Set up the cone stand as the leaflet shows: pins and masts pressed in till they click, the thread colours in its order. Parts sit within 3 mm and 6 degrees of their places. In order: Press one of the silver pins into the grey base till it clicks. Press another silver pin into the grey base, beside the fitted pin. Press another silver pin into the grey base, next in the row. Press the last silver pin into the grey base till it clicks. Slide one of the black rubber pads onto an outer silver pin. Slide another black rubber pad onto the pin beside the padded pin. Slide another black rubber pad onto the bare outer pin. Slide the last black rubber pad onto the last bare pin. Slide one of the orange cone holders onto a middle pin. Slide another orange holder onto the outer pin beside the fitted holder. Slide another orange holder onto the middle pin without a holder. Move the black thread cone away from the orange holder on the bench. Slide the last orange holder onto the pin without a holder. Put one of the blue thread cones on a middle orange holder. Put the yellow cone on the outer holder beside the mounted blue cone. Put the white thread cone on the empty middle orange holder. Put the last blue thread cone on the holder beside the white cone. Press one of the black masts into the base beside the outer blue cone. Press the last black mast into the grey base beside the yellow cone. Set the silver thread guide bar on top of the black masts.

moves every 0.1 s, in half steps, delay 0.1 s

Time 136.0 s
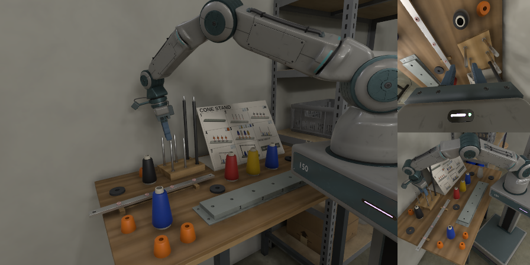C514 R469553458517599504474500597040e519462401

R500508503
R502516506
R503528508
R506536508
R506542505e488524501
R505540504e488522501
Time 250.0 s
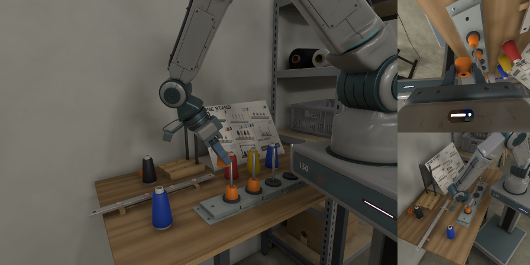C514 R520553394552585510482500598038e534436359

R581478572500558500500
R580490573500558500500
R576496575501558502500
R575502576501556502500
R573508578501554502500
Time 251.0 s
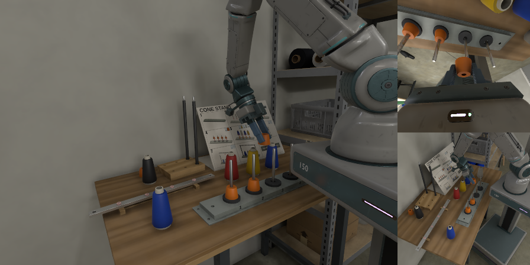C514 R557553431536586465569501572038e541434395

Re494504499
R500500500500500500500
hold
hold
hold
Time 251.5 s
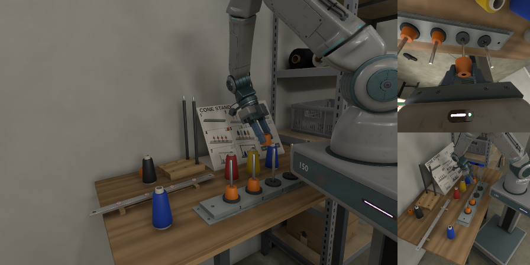C514 R558554432535587464571500570038e540435397

hold
R507500492
R515500484
R522500479
R523502478
R518504481
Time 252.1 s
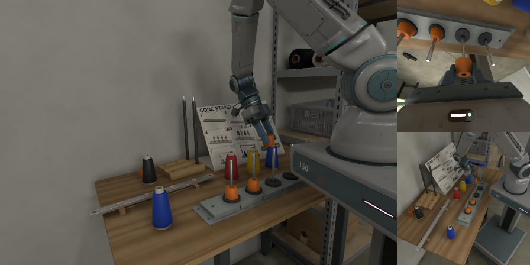C514 R561554429535587464571500570038e541434396

R513504488
R505506494
R502508499
R500512500
R500520500
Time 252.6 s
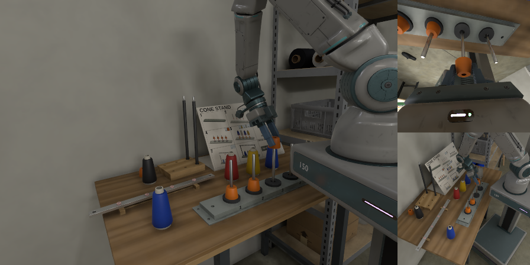C514 R564555426535587464571500570038e542433396

R500540500
R500560500
R500576503
R500584503
R500580500
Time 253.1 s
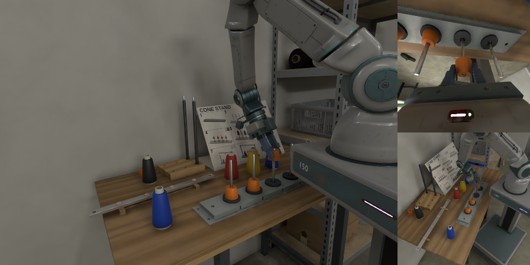C514 R564568426536586464571500570038e535442403

R500570500
R500552500
R500534500
R500518500
hold
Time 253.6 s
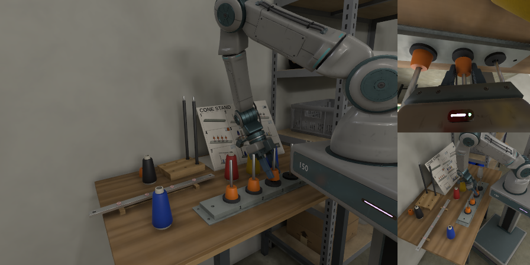C514 R564585426535586464571500570038e529455412

hold
R500500500
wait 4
R500502500
R500506500
R500508500500500500524
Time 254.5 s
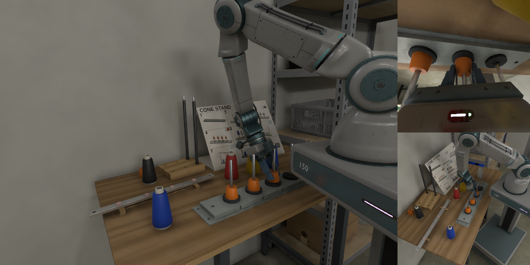C514 R564586426535587465571500570038e529456413

R499506498
hold
hold
R500498500e496500495
R495486506e499494488
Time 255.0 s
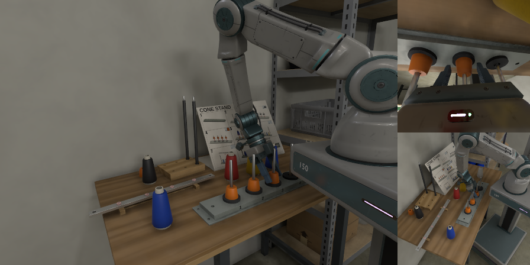C514 R564587426535587465571500570062e529457414

R487472512
R472456519501504502500
R454446522502508503500
R428446524508516507500
R407450522512522509500
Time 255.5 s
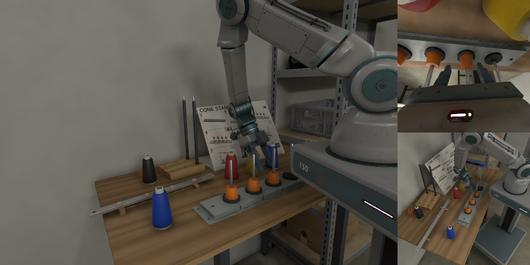C514 R556577431532588464574500567062e530451408

R394458519512528509500
R389468516513532508506
R386474515514534509500
R386476515514534509500e486500468
R388476517513534508500
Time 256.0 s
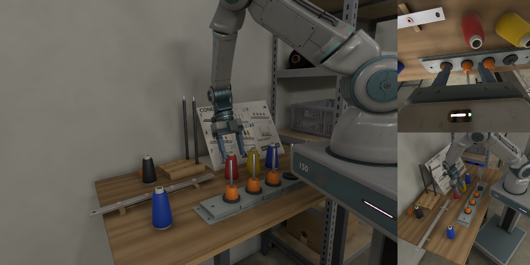C514 R527567436515594469590500544068e531445399

R389478518511536504500
R390478520510536503500
R390480520510536503500
R388482521507536502500
R388488524504538502500
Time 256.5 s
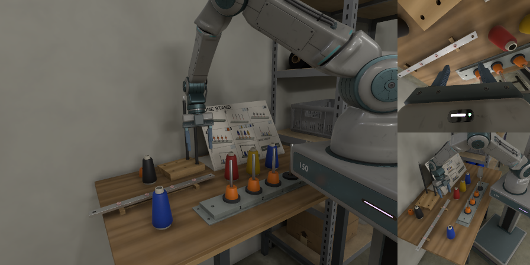C514 R497560441503597476599500512068e525448393

R390494530501538502500
R391500532500538500500
R391508534497540500500
R392516536495542504500
R402520536495540504500
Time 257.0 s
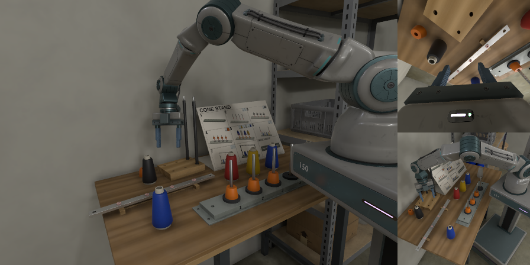C514 R467560449495597476597499476068e517463397

R414518532495538504500
R434514525495530504500
R458510517497522502500
R480506510
R495502504500504503500
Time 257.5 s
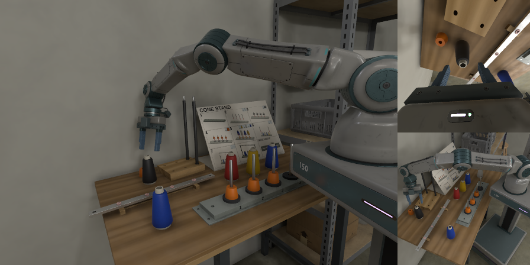C514 R449563455486596475587499450068e514481408

hold
hold
hold
R499508498
R498518494
R496532491e491520492
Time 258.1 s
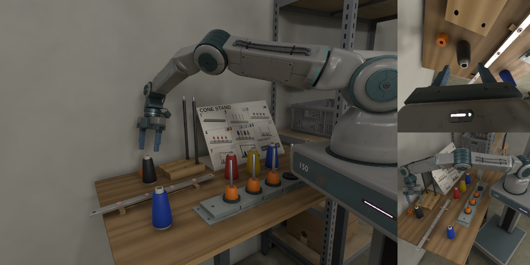C514 R449564455485596474586500450068e514482408

R493542488
R493548488
R493544488
R496536491
R497524492
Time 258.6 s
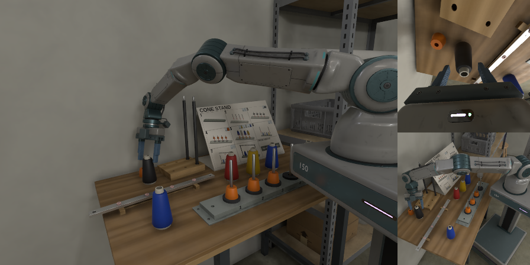C514 R447575452485596474586500450068e512488407

R499512496
hold
hold
R500498500500500500460
R500500500500500500460
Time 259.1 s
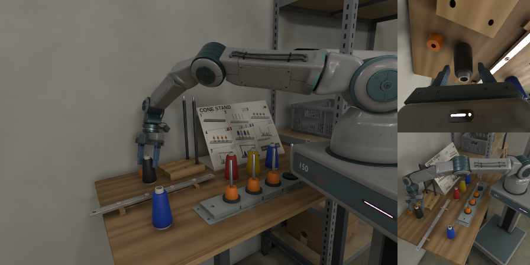C514 R446578451485596474586500450068e511490407

R500500500500500500460
R500500500500500500490
R500498500500500500490
R500486500500500500490
R500474500
R504470495
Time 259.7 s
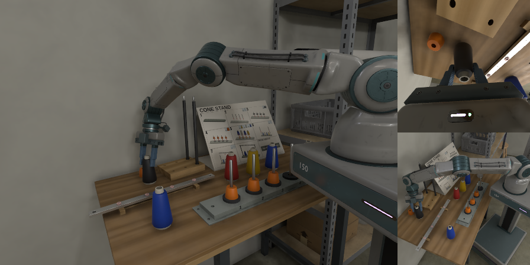C514 R446577451485595474586500450043e511489407

R508478487
R512492476
R518506467
R516510468
R512508476
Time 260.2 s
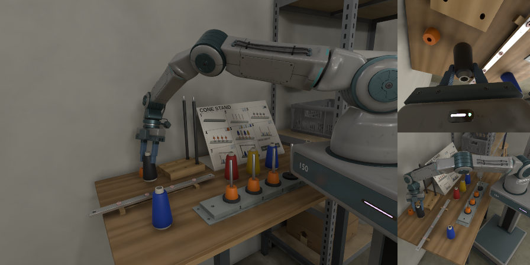C514 R449573446485595474586500450043e511482402

R508510487
R504512495
R500514500
R500512503
R501510502
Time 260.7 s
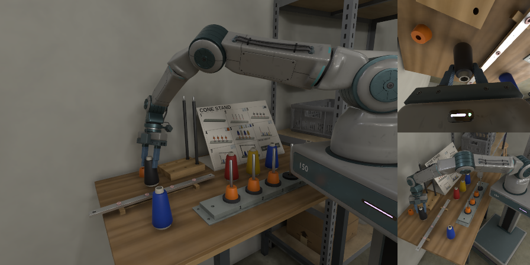C514 R450577443485596474587500450043e511481399

R500506500
hold
hold
R500502500500500500515
R500502500500500500514
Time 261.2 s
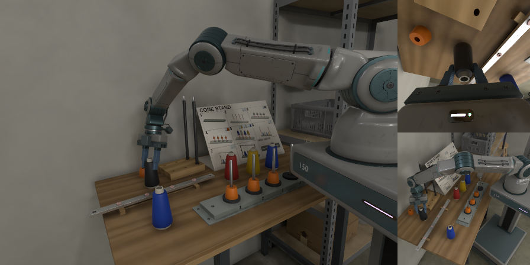C514 R450578443485595474586500450043e511482400

R500500500
hold
R501490502
R504478505
R506458511500502500500
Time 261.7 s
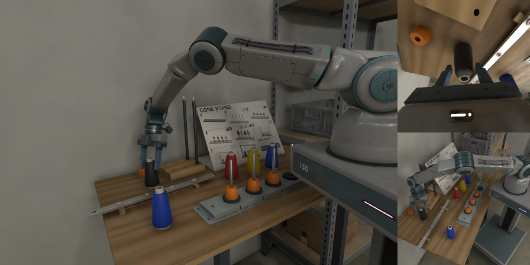C514 R451577444485595474586500450057e511481400

R509440518500508500500e508468494
R504434525500520500500
R494442532498536501500
R486460538497550502505
R480478540497554502500
